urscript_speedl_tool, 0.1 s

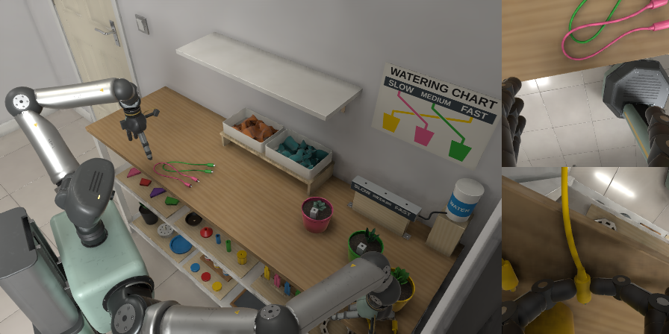R 308 1098 541, 4 98 19, -98 0 20, 10, tips 0 -17 128, 23 96 135, 0 11 129, -23 92 138. L -446 939 1158, 0 100 0, 53 0 -85, 126, tips 0 76 145, 23 -74 147, 0 -74 147, -23 -74 147. Base. Camera 1107, -2 68 74, 100 3 0

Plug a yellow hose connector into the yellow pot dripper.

speedl(in_tool([-0.010, 0.000, -0.058, 0.00, 0.00, 0.00]), a=5) # right
rq_move(255) # right
set_thumb([0.000, 0.000, 0.000]) # right
set_index([0.000, -0.014, 0.013]) # right
set_middle([0.000, 0.000, 0.000]) # right
set_ring([0.000, 0.000, 0.000]) # right
speedl(in_tool([0.000, 0.000, 0.000, 0.00, 0.00, 0.00]), a=5) # left
rq_move(0) # left
set_thumb([0.000, 0.000, 0.000]) # left
set_index([0.000, 0.000, 0.000]) # left
set_middle([0.000, 0.000, 0.000]) # left
set_ring([0.000, 0.000, 0.000]) # left
set_base([0.000, 0.000, 0.00])
